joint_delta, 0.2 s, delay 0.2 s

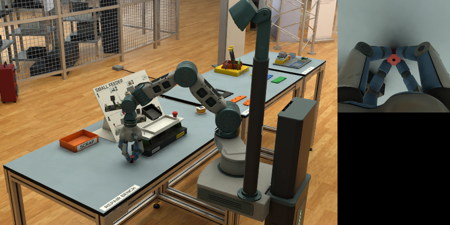R joints 50 -76 37 91 0 52 21, 558 59 33, 0 0 -100, 100 7 0, 19, tips 0 -19 157, 19 0 157, 0 20 157, -19 0 157. Torso joints 592. Base. Camera -512 1510 995, 47 -79 -38, -86 -51 0

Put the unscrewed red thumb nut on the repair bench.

R500500501501500498502501t500498500i502500500m500502500r498500500 B500500500
